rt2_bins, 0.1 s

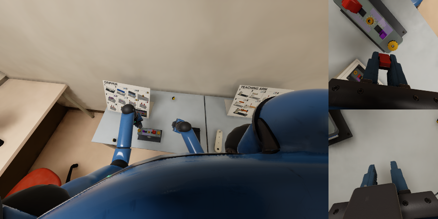R 387 -190 126, 46 5 -88, 75 -56 36, 31. L 454 85 151, -5 -7 -100, -20 98 -6, 21. Base. Head -16 60. Camera 94 -18 948, 48 -13 -87, -27 -96 0

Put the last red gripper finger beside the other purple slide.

0 128 128 128 128 128 128 171 124 126 129 125 133 154 251 128 128 128 128 128
